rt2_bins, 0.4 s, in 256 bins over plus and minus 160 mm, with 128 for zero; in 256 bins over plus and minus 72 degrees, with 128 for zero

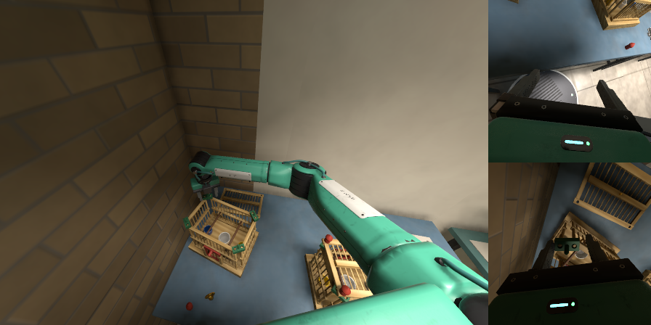R 630 64 211, 7 0 -100, 18 -98 1, 59. L 114 15 87, 30 -66 -69, -70 -64 32, 110. Base. Head -10 40. Camera 137 -14 811, 75 -13 -65, -17 -98 0

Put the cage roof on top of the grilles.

0 128 128 161 129 128 124 116 128 128 128 128 128 128 0 128 128 128 128 128
